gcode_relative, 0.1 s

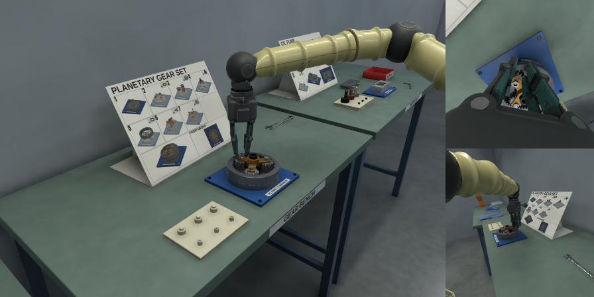R 795 -142 84, -1 0 -100, -77 -64 1, 21. Base. Camera 292 634 530, 53 -72 -44, -81 -59 0

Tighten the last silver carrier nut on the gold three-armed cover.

G91 G1 X3.3 Y5.2 Z0.7 A-0.1 B0.1 C11.2 S21.1
